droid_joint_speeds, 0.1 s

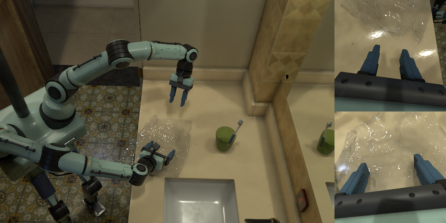R joints -26 83 17 43 30 53 76, 358 353 802, -31 84 -45, 94 35 0, 93. L joints 22 31 -53 72 42 88 35, 266 532 898, 16 -41 -90, -93 -37 0, 42. Torso joints 280. Camera 918 -158 1961, -46 45 -77, 69 73 1

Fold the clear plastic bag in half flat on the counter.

[0.01, 0.00, 0.00, 0.01, 0.00, 0.00, -0.01, 0.01, -1.59, -0.57, -0.83, 1.15, -0.78, -1.12, 0.53, 0.58, 0.003]
